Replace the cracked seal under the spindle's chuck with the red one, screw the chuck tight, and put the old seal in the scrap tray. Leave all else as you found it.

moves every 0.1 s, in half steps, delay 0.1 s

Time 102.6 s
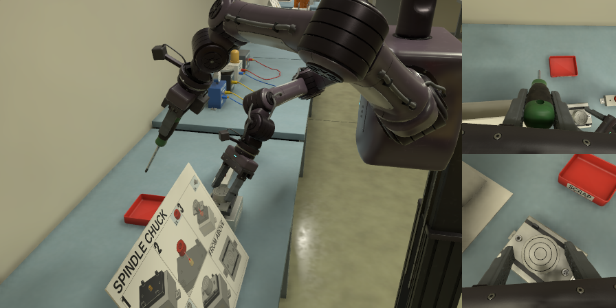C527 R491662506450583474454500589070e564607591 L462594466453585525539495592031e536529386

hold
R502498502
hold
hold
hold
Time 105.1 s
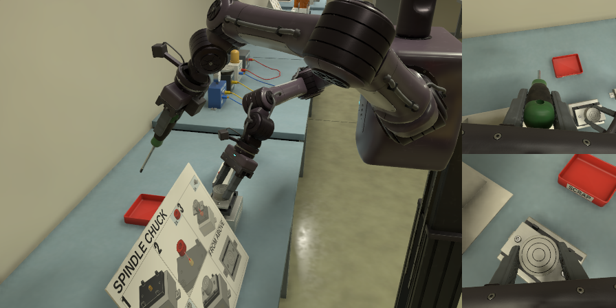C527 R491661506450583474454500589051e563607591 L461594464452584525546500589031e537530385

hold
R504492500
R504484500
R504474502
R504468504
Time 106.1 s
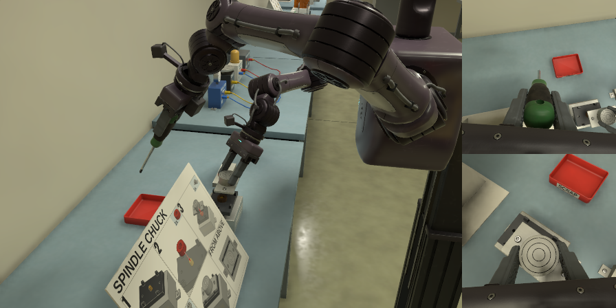C527 R496654516450583474454500589051e568603597 L461594464452584525546500589031e537530385

R546504579
R544504579
R543506577
R538518564
R529532549
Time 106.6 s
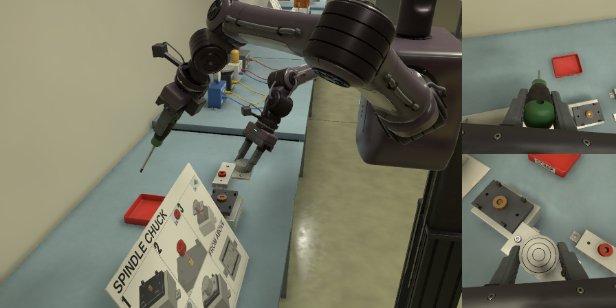C527 R508656537450583474454500589051e591593610 L461594464452584525546500589031e537530385

R521550534
R514562521
R511566513
R509560511
R507546507
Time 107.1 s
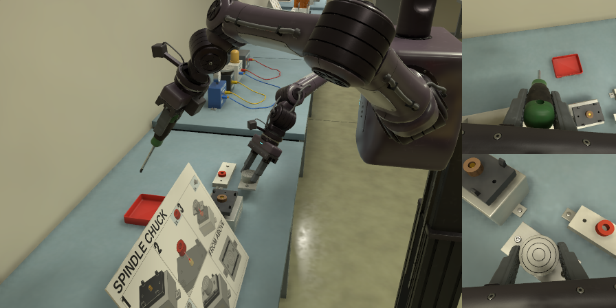C527 R512672545451583474454500589051e601592612 L461594464452584525546500589031e536530385

R506534505
R504522500
R504514500
R502508500
R502506498500500502519
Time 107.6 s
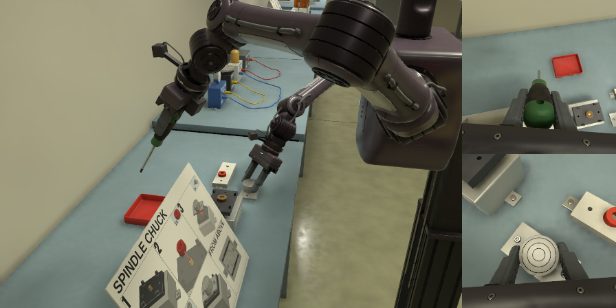C527 R513680546450583474454500589051e601595611 L461594464452584525546500589031e536530385

hold
R502498500
hold
hold
hold
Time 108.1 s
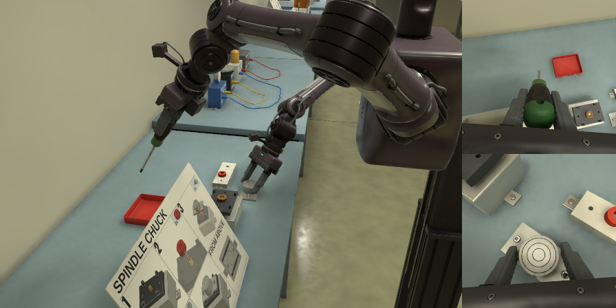C527 R512681546450582474454500589066e601595611 L461594464452584525546500589031e536530385

hold
hold
R502490498
R502476498
R500460498
R499444494
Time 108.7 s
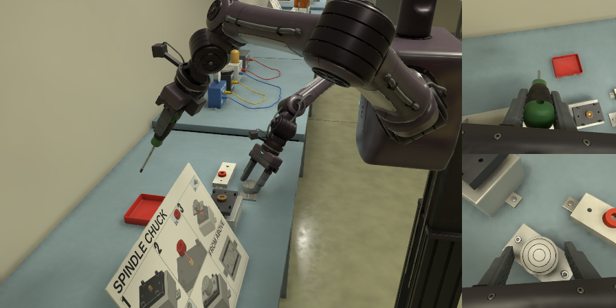C527 R513679546450582474454500589070e602594611 L461594464452584525546500589031e536530385

R494430481
R487422469502500498474
R477422453502502498500
R466428438500504500500
R459452424500510502500
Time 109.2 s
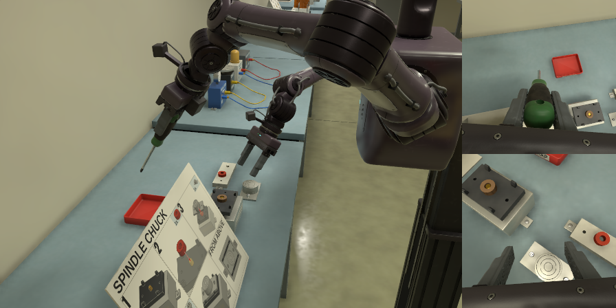C527 R509660539450583474454500589069e596593611 L461594464452584525546500589031e536530385

R454478415500516502500
R451494407500520502500
R451504407500520502500e394540419
R458512419500518502500
R470516439500514502500
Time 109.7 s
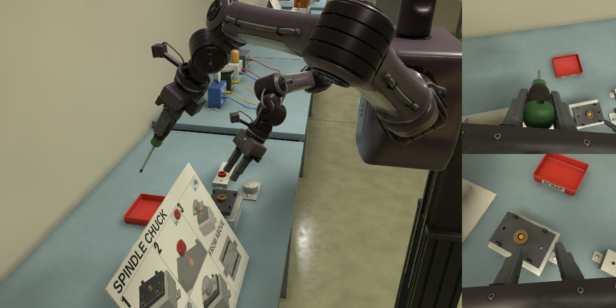C527 R495654516445582482468500595044e568605595 L461594464452584525546500589031e536530385

R485516466
R497514488498502502500
R502508500
R502502502500500500500
hold
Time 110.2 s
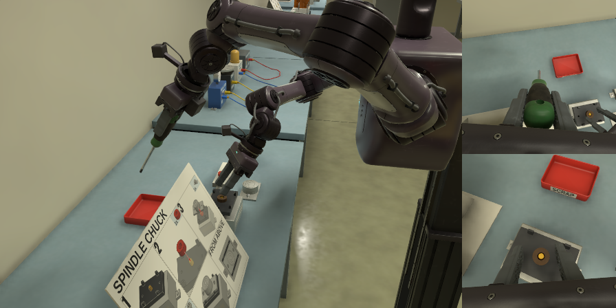C527 R490658507443581485474500597044e561609587 L461594464452584525546500589031e537530385

hold
R502502500
R504508500
R504518500
R502524500
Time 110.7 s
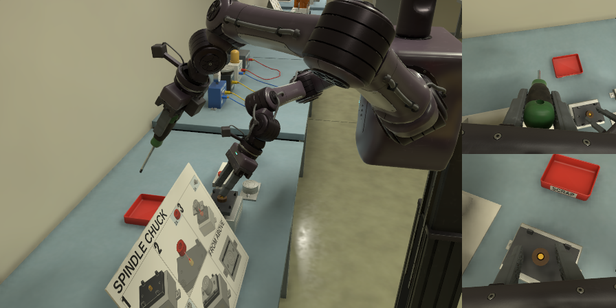C527 R490659507444581485474500597044e561609587 L461594464452584525546500589031e537530385

R502522502
R502518502
R504514500
R504508500
R502502500
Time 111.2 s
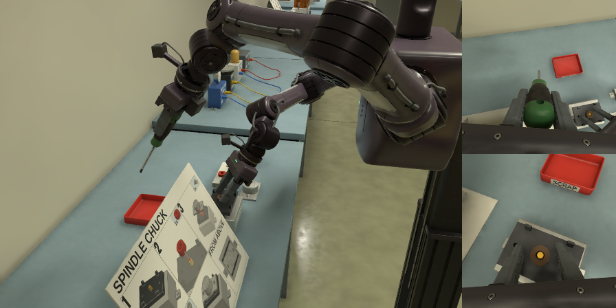C527 R490665507444581485474500597044e563610588 L461594464452584525546500589031e537530385

R502500500
hold
R502498500500500500479
hold
hold
hold
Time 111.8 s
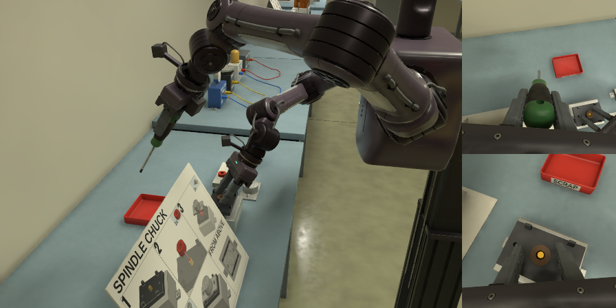C527 R490666507444581485474500597044e563610588 L461594464452584525546500589031e537530385

hold
hold
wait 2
R504492500
R504486500
R504474498
